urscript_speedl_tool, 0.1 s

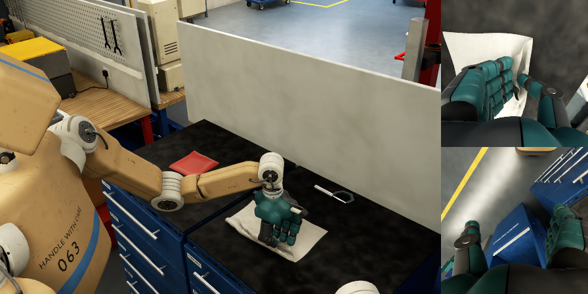R 170 822 420, 0 100 0, 7 0 100, 156, tips 0 -96 181, 43 93 184, 14 93 184, -14 93 184, -43 93 184. L 108 965 1030, 5 100 2, -65 5 -76, 8, tips 0 20 180, 43 -14 183, 14 -14 183, -14 -14 183, -43 -14 183. Camera 1001, -4 52 86, 100 7 0

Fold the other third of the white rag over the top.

speedl(in_tool([0.000, 0.000, 0.000, 0.00, 0.00, 0.00]), a=5) # right
rq_move(0) # right
set_thumb([0.000, 0.000, 0.000]) # right
set_index([0.000, 0.000, 0.000]) # right
set_middle([0.000, 0.000, 0.000]) # right
set_ring([0.000, 0.000, 0.000]) # right
set_little([0.000, 0.000, 0.000]) # right
speedl(in_tool([0.000, 0.000, 0.000, 0.00, 0.00, 0.00]), a=5) # left
rq_move(253) # left
set_thumb([0.000, -0.010, 0.000]) # left
set_index([0.000, 0.012, 0.000]) # left
set_middle([0.000, 0.012, 0.000]) # left
set_ring([0.000, 0.011, 0.000]) # left
set_little([0.000, 0.012, 0.000]) # left
